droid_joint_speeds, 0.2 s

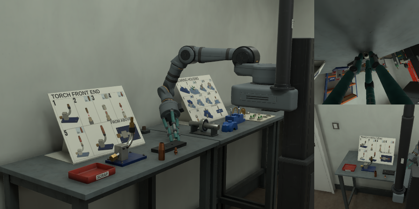R joints 27 -33 81 73 15 81 148, 455 124 872, -56 51 -66, -35 -86 -37, 23. Torso joints 873. Base. Camera -574 1620 1306, 60 -79 -15, -80 -61 0

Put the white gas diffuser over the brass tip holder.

[0.06, -0.10, -0.24, 0.25, 0.07, -0.05, -0.04, 1.00, 0.000, 0.000, 0.000, 0.00]
